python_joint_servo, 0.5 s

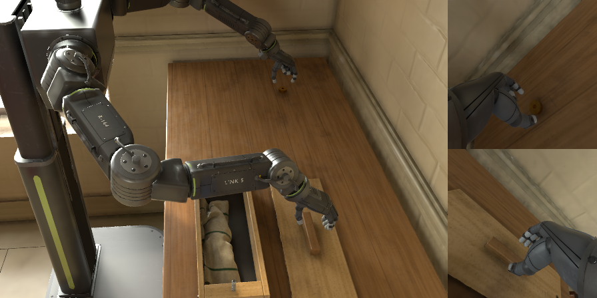R joints 58 60 -65 77 64 -48 20, 612 -409 65, 0 0 -100, 100 -1 0, 45, tips 13 10 105, 18 68 105, 3 68 105, -11 69 102, -23 70 92. L joints 85 42 -109 72 64 -39 49, 664 268 48, 0 0 -100, -100 0 0, 33, tips 13 -8 104, 13 -70 105, 5 -36 63, -8 -34 56, -18 -33 50. Torso joints 743. Base. Camera 349 -1167 893, 6 78 -62, 100 -7 0
right.servo_j([1.016, 1.052, -1.129, 1.349, 1.111, -0.844, 0.352])
right.gripper.move(0.045)
right.move_thumb(0.013, 0.010, 0.105)
right.move_index(0.018, 0.068, 0.105)
right.move_middle(0.003, 0.068, 0.105)
right.move_ring(-0.011, 0.069, 0.102)
right.move_little(-0.023, 0.070, 0.092)
left.servo_j([1.488, 0.725, -1.898, 1.261, 1.116, -0.679, 0.856])
left.gripper.move(0.033)
left.move_thumb(0.013, -0.008, 0.104)
left.move_index(0.013, -0.070, 0.105)
left.move_middle(0.005, -0.036, 0.063)
left.move_ring(-0.008, -0.034, 0.056)
left.move_little(-0.018, -0.033, 0.050)
torso.move(0.743)
base.move(0.000, 0.000, 0.000)

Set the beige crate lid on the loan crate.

right.servo_j([0.996, 1.042, -1.133, 1.337, 1.100, -0.820, 0.357])
right.gripper.move(0.046)
right.move_index(0.017, 0.068, 0.105)
right.move_middle(0.004, 0.068, 0.105)
right.move_ring(-0.011, 0.068, 0.102)
right.move_little(-0.023, 0.071, 0.092)
left.servo_j([1.467, 0.717, -1.898, 1.239, 1.116, -0.658, 0.842])
left.move_thumb(0.013, -0.007, 0.104)
left.move_ring(-0.009, -0.034, 0.056)
left.move_little(-0.018, -0.033, 0.051)
